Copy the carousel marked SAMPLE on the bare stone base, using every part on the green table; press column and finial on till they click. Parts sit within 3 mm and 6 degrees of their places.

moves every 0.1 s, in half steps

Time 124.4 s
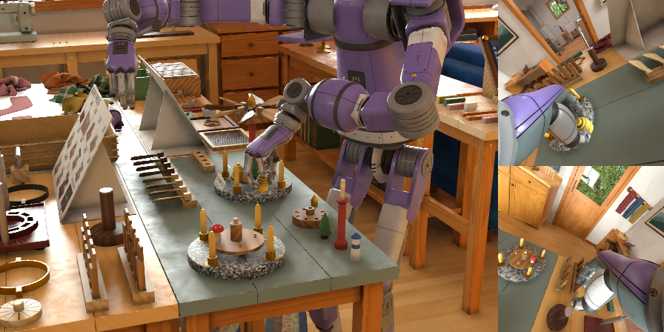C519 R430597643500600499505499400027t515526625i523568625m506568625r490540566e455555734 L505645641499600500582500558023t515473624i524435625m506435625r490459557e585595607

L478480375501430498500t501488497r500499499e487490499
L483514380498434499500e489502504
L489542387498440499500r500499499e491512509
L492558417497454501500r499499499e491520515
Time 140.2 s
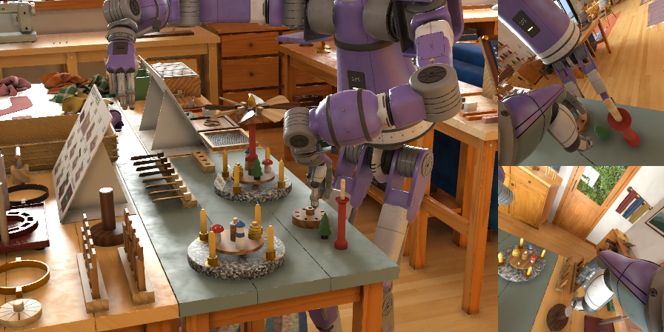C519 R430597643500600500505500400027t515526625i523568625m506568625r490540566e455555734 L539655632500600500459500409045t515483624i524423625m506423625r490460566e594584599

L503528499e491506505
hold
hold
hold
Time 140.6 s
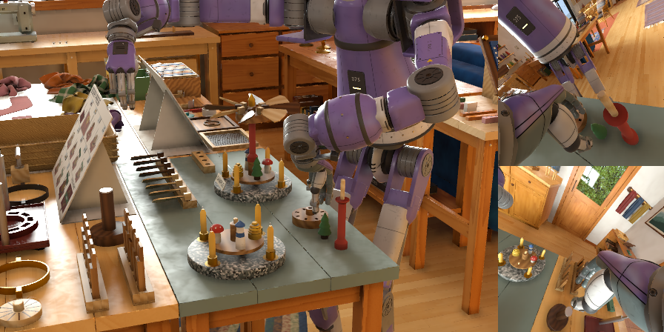C519 R430597643500600500505500400027t515526625i523568625m506568625r490540566e455555734 L539657632500600500459500409045t515483624i524423625m506423625r490460566e593585600

hold
L505512498
L511528494500498500500
L514540493
L510542492
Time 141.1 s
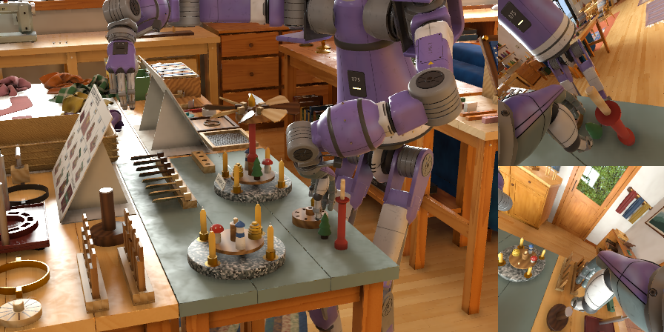C519 R430597643500600500505500400027t515526625i523568625m506568625r490540566e455555734 L541662631500600500459500409045t515483624i524423625m506423625r490460566e594587600

L506542496
L501536498
L500528500
L500520500
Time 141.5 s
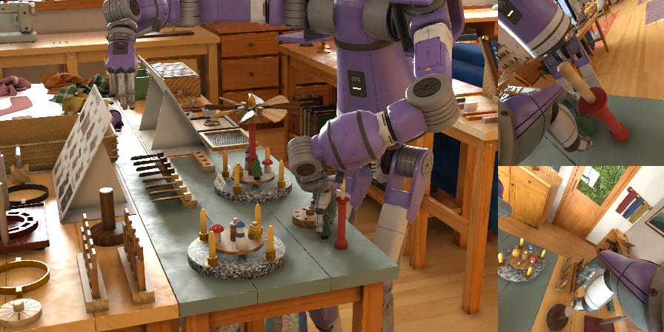C519 R430597643500600500505500400027t515526625i523568625m506568625r490540566e455555734 L542670631500600500459500409045t515483624i524423625m506423625r490460566e593591602

L502512501
hold
hold
hold
Lt500495500i500506500m500505500
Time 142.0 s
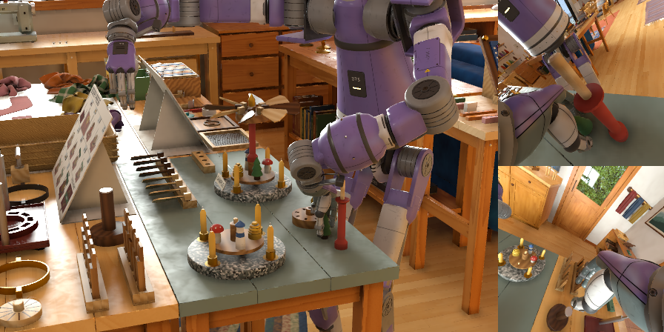C519 R430597643500600500505500400027t515526625i523568625m506568625r490540566e455555734 L542671631500600500459500409045t515483624i524423625m506423625r490460566e593592603

Lt500489500i500511500m500511500
Lt500488500i500512500m500512500
Lt500490500i500513500m500512500
Lt500490500m500511500
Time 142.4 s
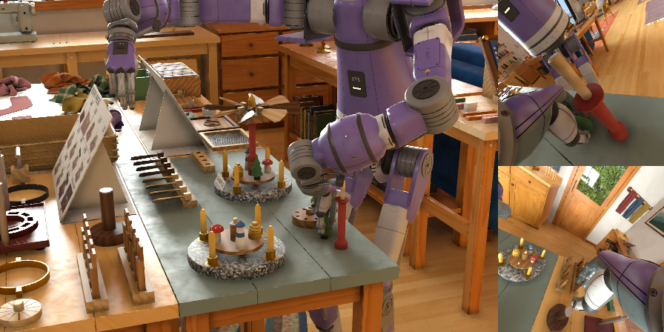C519 R430597643500600500505500400027t515526625i523568625m506568625r490540566e455555734 L542671631500600500459500409020t515472624i524437626m506437626r490460566e593592603

Lt500496500i500504500m500505500
Lt500498499i499502499m500501499
Lt501493497i499503498m500503497r500500498
L500498500t501488496i498505498m500505497r500500497
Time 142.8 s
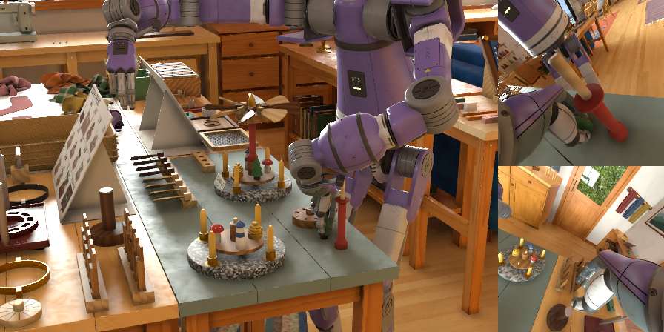C519 R430597643500600500505500400027t515526625i523568625m506568625r490540566e455555734 L542671631500600500459500409018t515471624i524438625m506437625r490460565e593592603

L500484500
L498464499500496500500i499506498m500506498r500500497
L490440498500482500500r500500497e515470483
L478422494500466500500e521462479
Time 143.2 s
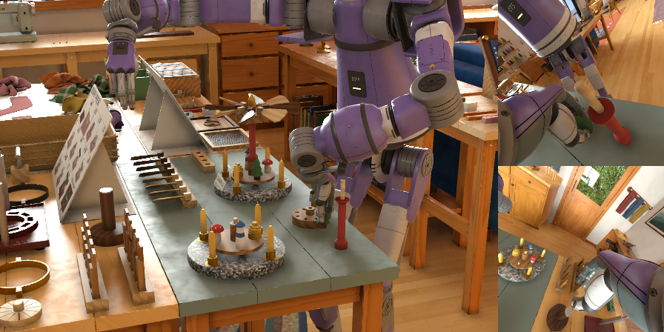C519 R430597643500600500505500400027t515526625i523568625m506568625r490540566e455555734 L541662630500600500467500405017t515471624i524439625m506438625r490460561e595588601

L458412487500444500500r500500497e522462481
L436410481500428500500e517466486
L420420478500418500500e510470489
L415438478502416501500t502489498r500499498e502476492
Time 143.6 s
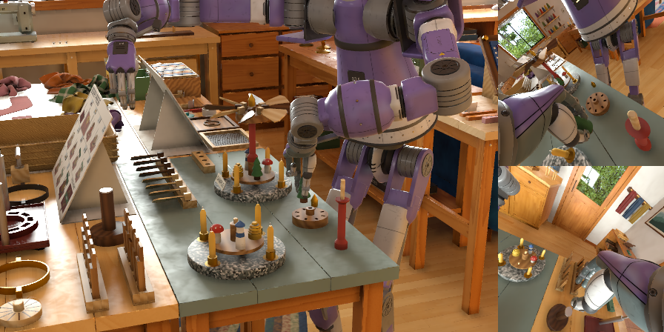C519 R430597643500600500505500400027t515526625i523568625m506568625r490540566e455555734 L527645626500600499518499402017t515471624i524439625m506438625r490459558e599581597

L412452477502418501500
L408462475500416500500
L402484474500416500500t502489497r500499499
L399506475499418502500
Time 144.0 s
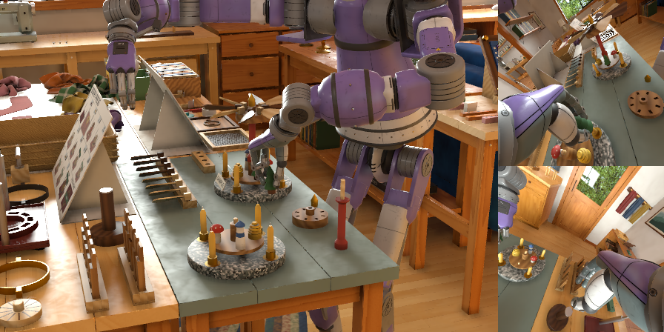C519 R430597643500600500505500400027t515526625i523568625m506568625r490540566e455555734 L508639621501600500571499430017t515471624i524439625m506438625r490458557e595578597

L395528475499418502500e449502510
L400544478498422504500e440508516
L426560483498438504500e451520519
L456568491499456502500
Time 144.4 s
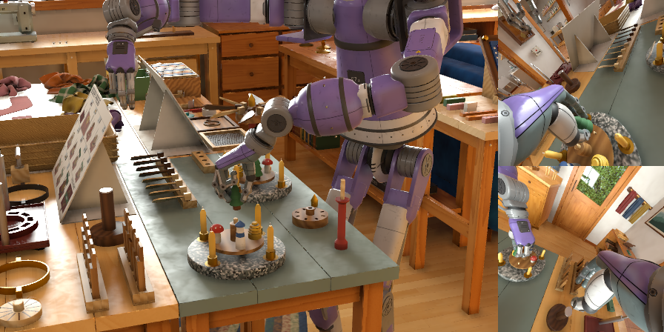C519 R430597643500600500505500400027t515526625i523568625m506568625r490540566e455555734 L490648617500600501596500473017t515470624i524439625m506438625r490458556e584580600

L482564496497476501500
L494548499497490501500
L500528500
hold
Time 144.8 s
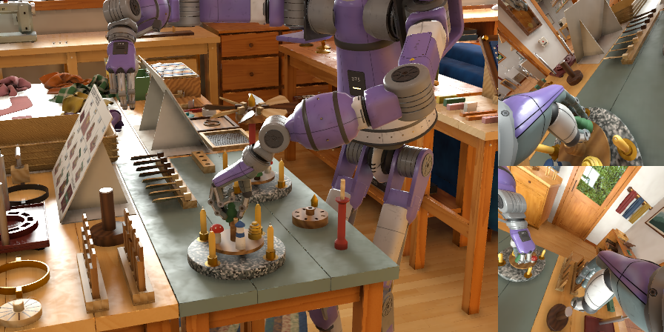C519 R430597643500600500505500400027t515526625i523568625m506568625r490540566e455555734 L488656616500600500598500480017t515470624i524439625m506438625r490458556e581585603

hold
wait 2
L500502500498500504500
L501502503495500511500
L501504503495500511500
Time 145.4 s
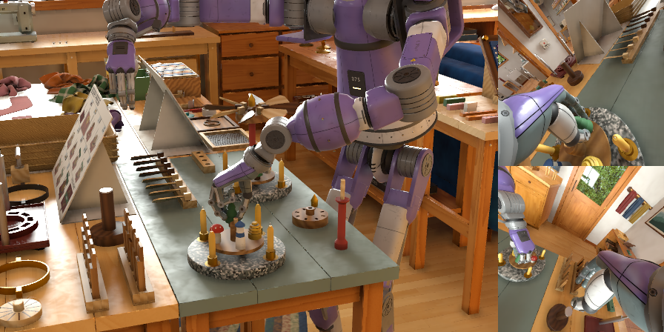C519 R430597643500600500505500400027t515526625i523568625m506568625r490540566e455555734 L488656617497600499598503480017t515470624i524439625m506438625r490458556e583586602

hold
L500504500499500502500
L500506500
L500508500
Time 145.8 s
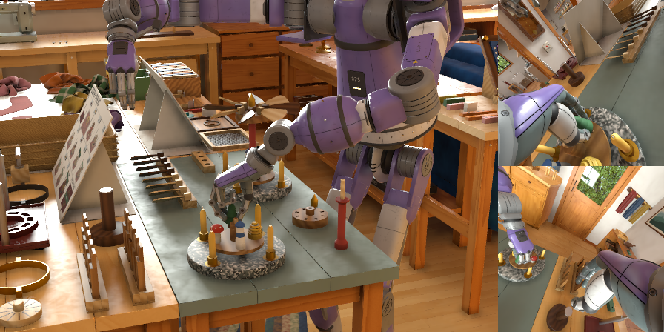C519 R430597643500600500505500400027t515526625i523568625m506568625r490540566e455555734 L488657617494600497598505480017t515470624i524439625m506438625r490458556e584586603

L500506500
L500506500
L500506500
L499506502
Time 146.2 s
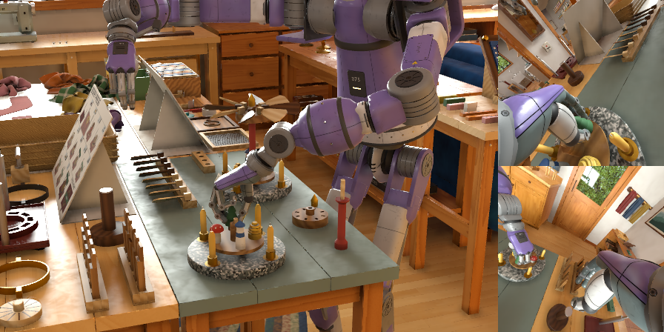C519 R430597643500600500505500400027t515526625i523568625m506568625r490540566e455555734 L488659617494600497598505480017t515470624i524439625m506438625r490458556e584587603

L500508500
L500508500i499505499m499507497r500499499
L500508500
L500508500
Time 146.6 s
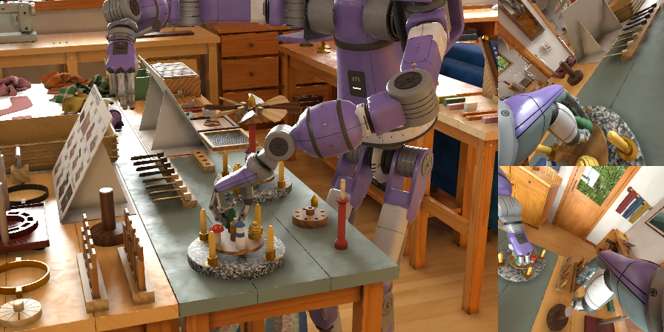C519 R430597643500600500505500400027t515526625i523568625m506568625r490540566e455555734 L488660617494600497598505480017t515470624i524439626m506438625r490457556e583588603

hold
L500500500
hold
hold
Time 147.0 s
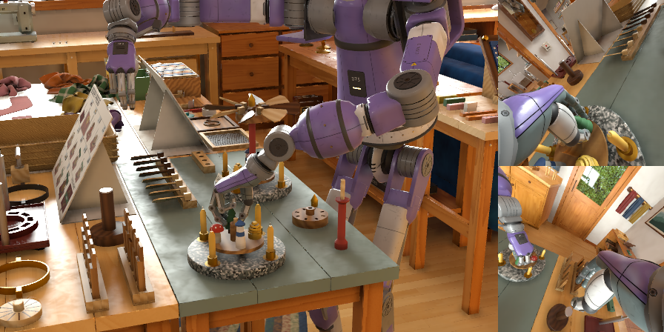C519 R430597643500600500505500400027t515526625i523568625m506568625r490540566e455555734 L488660617494600497598505480017t515470624i524438626m506438625r490457555e583588603

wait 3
Lt501491498i499505499m500506498
Lt500496499i500502499m500503499
L500500500500502500500t500501500i500499500m500499500
Lt500501500
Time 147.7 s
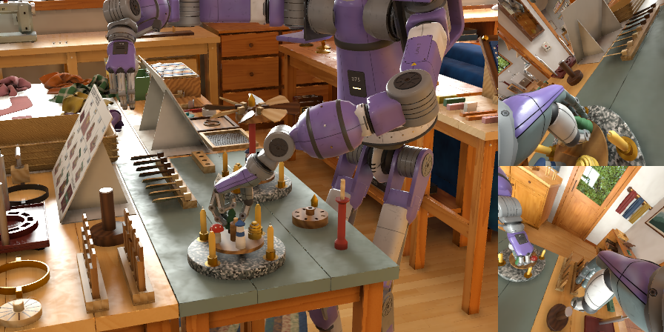C519 R430597643500600500505499400027t515526625i523568625m506568625r490540566e455555734 L488660617494600497598505479019t515472624i524438626m506437625r490457555e583588603

Lt500501500i500498500m500498500
Lt500502500i500498500m500497500
Rt500499500i500501500m500501500 Lt500504500i500496500m500496500
Rt500493500i500506500m500506500 L500492500t500510500i500489500m500490500r500502504
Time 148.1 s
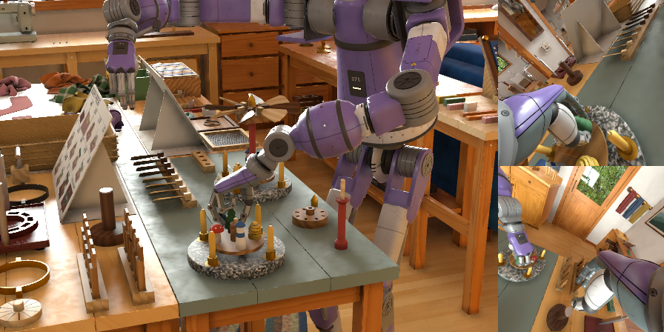C519 R430597643500600500505500400028t515526625i523568625m506569625r490540566e455555734 L488660617494600497598505479026t515475624i524434626m506433625r490457555e583588603

Rt500489500i500511500m500511500 L500478500t500511500i500487500m500489500r500503506
R508486497 L500466500t500507500r500502508
R520468494 L500460500i499496500m501496500
R550460482 L500458500r500500504
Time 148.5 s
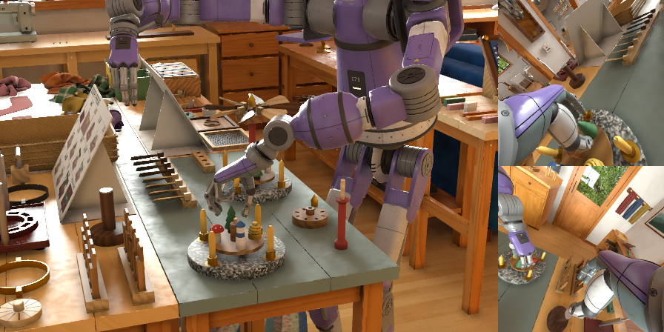C519 R433593642500600499505499400049t515515625i523579625m506579625r490540566e455554734 L488653617494600497598505479045t515483624i524423626m506423625r490459564e584585602

R584464471 L501456498
R611474461500502500500 L504448495r500500502
R623484458e502478481 L509438491500498500500
R628496458e503480470 L520424472501496498500
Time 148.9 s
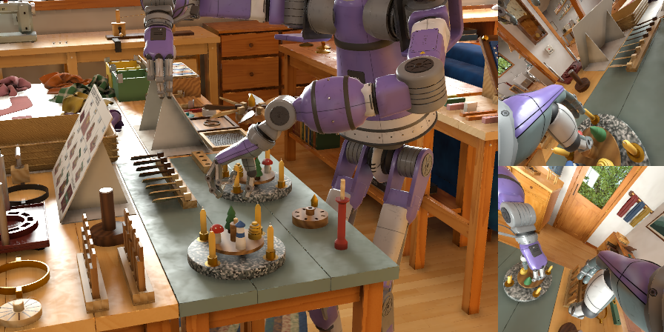C519 R456588634500600499504499400049t515515625i523579625m506579625r490540566e455550732 L489641615494600497598505480046t515483624i523423626m507423625r490460566e587580599

R626506461e503486464 L537412449501494498500
R628518462501502498500e505490456 L551408429501494498500
R629520465 L558412417501492498500
R625528468500502500500 L562420414502490496500
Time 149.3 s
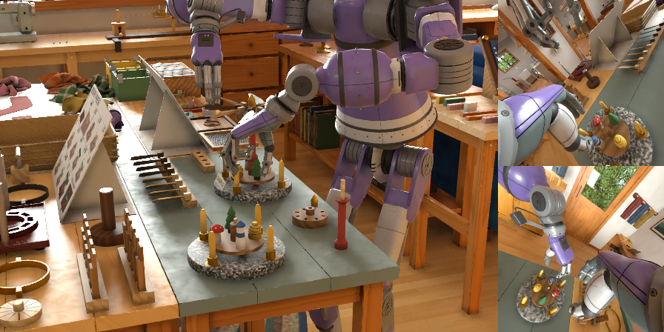C519 R482592626500600500503500400049t515515625i523579625m506579625r490540566e456548723 L500623600495600497599504485046t515483624i523423626m507423625r490459566e598570595

R624534470500502500500 L562420414503490497500e558456489
R624538471 L559414415503490497500
R625540474501502498500 L559414415502488496500
R623544478e532512416 L561416416502488496500
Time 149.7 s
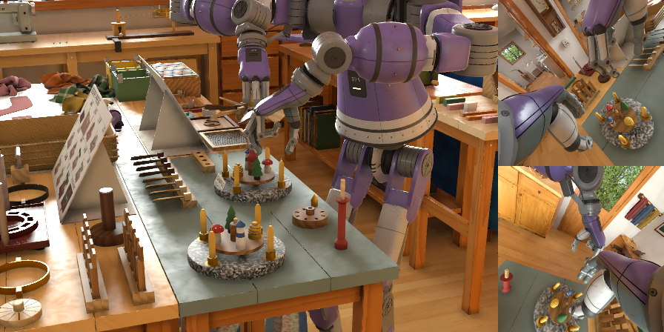C519 R508600621500600500502500400049t515515625i523579625m506579625r490540566e460549707 L513605583497600498600503493046t515483624i523423626m507423625r490459566e609562594

R625552483500502500500e540518413 L563418412502488496500
R619554487e546526415 L564428409502490496500
R619560491498502499500e552534416 L565438402502490496500
R609570493 L568456397501490498500
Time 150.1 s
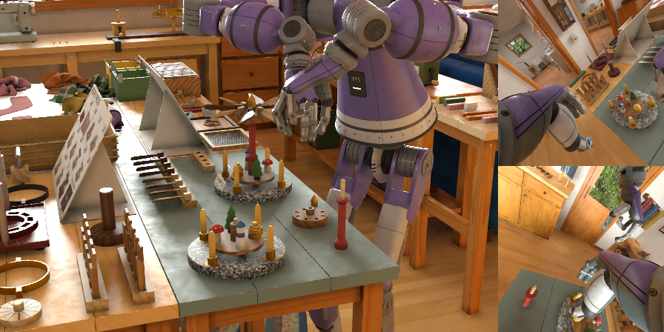C519 R533612618500600500500500400049t515515625i523579625m506579625r490540566e470554689 L527591563499600500600501501046t515483624i523423626m507423625r490459566e615556594

R601578496 L569472395501492498500
R574576497 L557502414501494498500
R545572499 L539530441499496497500
R521558499e521534488 L520542467e500508500
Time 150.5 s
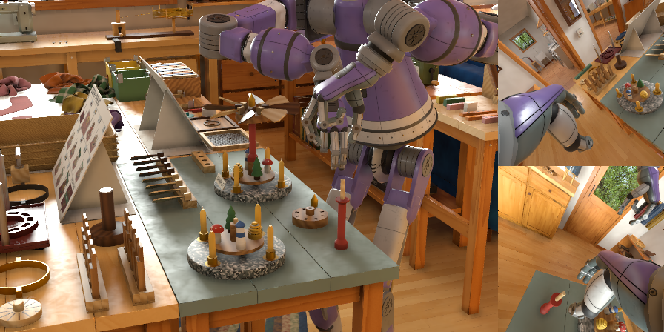C519 R547627618500600500500500400049t515515625i523579625m506579625r490540566e480566679 L537593547500600501600500504046t515483624i523423626m507423625r490459566e615556594

R507544499 L509538485
R500526500 L503524495
hold
hold
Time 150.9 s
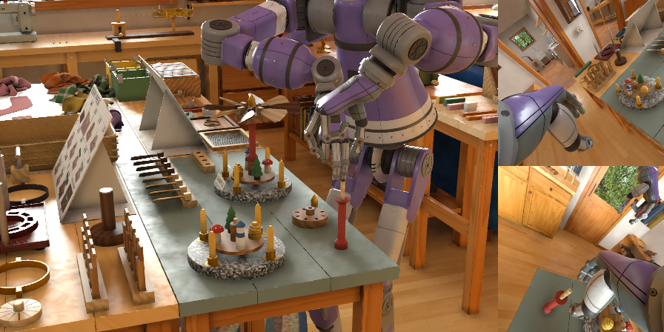C519 R547632618500600500500500400049t515515625i523579625m506579625r490540566e481569678 L538597546500600500600500505046t515483624i523423626m507423625r490459566e615557594

R500500500
hold
hold
R508518502
R513538501
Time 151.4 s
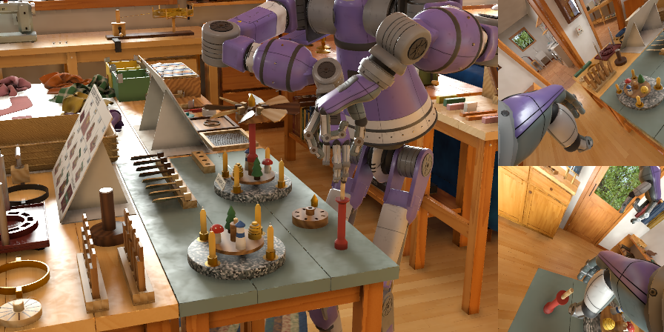C519 R548634618500600500500500400049t515515625i523579625m506579625r490540566e482570678 L538597546500600500600500505046t515483624i523423626m507423625r490459566e615557594

R514552502
R511554501
R508554502e513530500
R504550502e511526501
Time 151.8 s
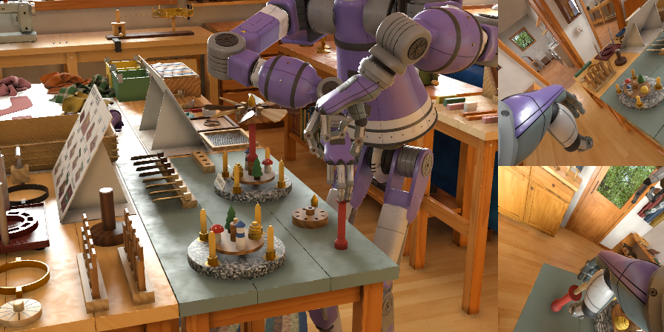C519 R550645618500600500501500400049t515515625i523579625m506579625r490540566e485577678 L538597546500600500600500505046t515483624i523423626m507423625r490459566e615557594

R502542501e508522502
R500536500
R500528500
R498524499
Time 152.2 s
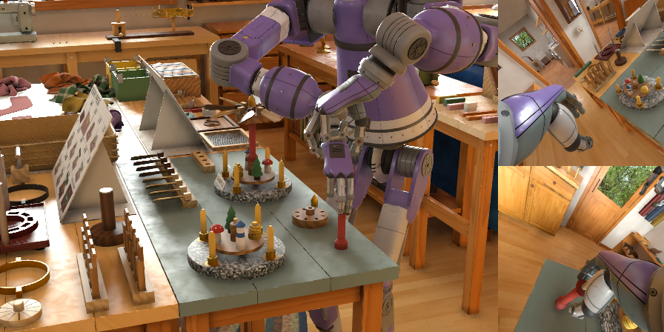C519 R551652618500600500500500400049t515515625i523579625m506579625r490540566e486582678 L538597546500600500600500505046t515483624i523423626m507423625r490459566e615557594

R500516500
hold
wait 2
Rt500507500i500495500m500495500
Rt500513500i500489500m500489500
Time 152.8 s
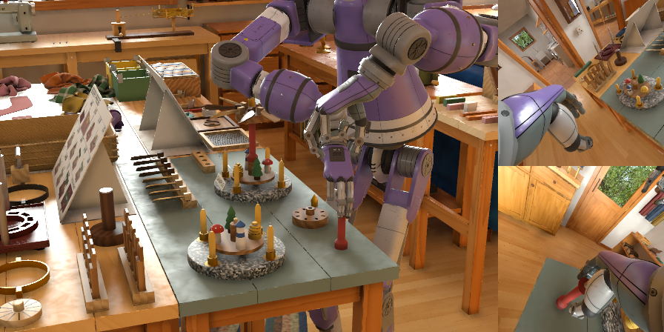C519 R551654618500600500500500400047t515516625i523578625m506578625r490540566e487583678 L538597546500600500600500505046t515483624i523423626m507423625r490459566e615557594

Rt500513500i500488500m500488500
Rt500512500i500488500m500488500
Rt500511500i500488500m500488500
Rt500501500i500499500m500499500
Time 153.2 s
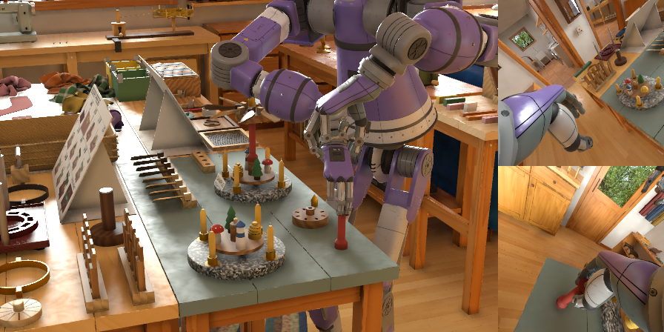C519 R551654618500600500500500400016t515532625i523563626m506563625r490540566e487583678 L538597546500600500600500505046t515483624i523423626m507423625r490459566e615557594

Rt501507498i500496499m500497499r500500499
Rt501513495i499494497m499495497r500500497
Rt502518494i499490497m499491497
Rt501515495r500500497
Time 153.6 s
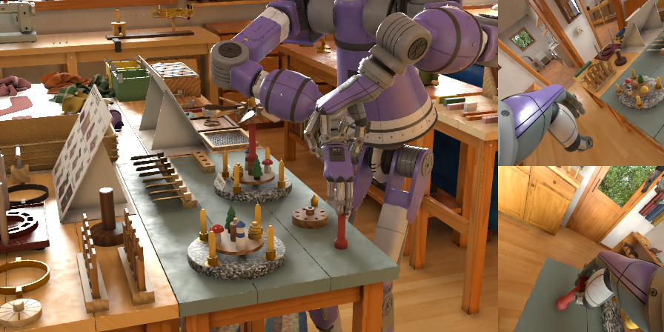C519 R550654618500600500500500400010t515536624i524561625m506561624r490540563e487583678 L538597546500600500600500505046t515483624i523423626m507423625r490459566e615557594

R500496500r500500497
R500484500i498491497
R496468498r500500497
R480452495r500501497
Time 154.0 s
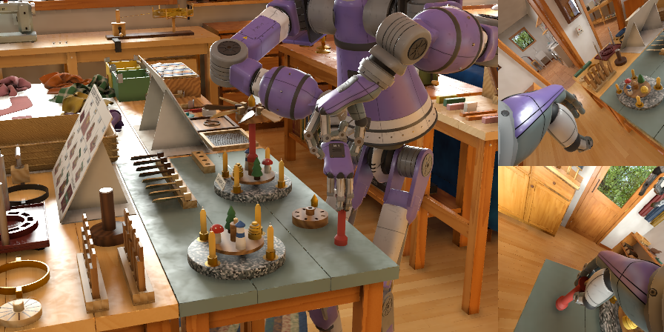C519 R550651618500600500500500400009t515536624i524560625m506560624r490540560e486581678 L538597546500600500600500505046t515483624i523423626m507423625r490459566e615557594

R460440492e467450509
R429434487e451438524 L500500500
R403436481501498498500r500501498e442436539
R391440478501496498500e443438546
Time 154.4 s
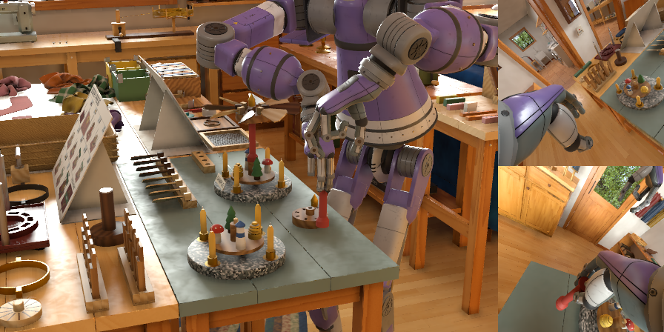C519 R537638615500600500501500400009t515536624i524560625m506560624r490541557e477570683 L538597546500600500600500505046t515483624i523423626m507423625r490459566e615557594

R387442476502496501500
R385444477500496500500r500501499
R383448477500496500500
R378456478500496500500
